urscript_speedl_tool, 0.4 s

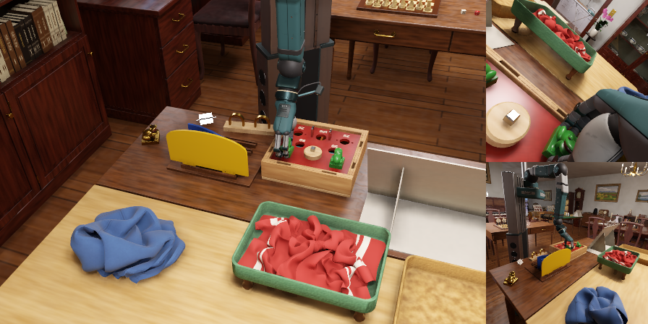R 86 890 1178, 4 100 -3, -37 -1 -93, 34, tips 14 21 124, 21 70 125, 4 70 125. Base. Camera 972, -3 62 78, 100 5 0

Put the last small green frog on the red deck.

speedl(in_tool([0.001, 0.000, 0.012, 0.00, 0.00, 0.00]), a=5)
rq_move(204)
set_thumb([0.000, 0.000, 0.000])
set_index([0.000, 0.000, 0.000])
set_middle([0.000, 0.000, 0.000])
set_base([0.000, 0.000, 0.000])
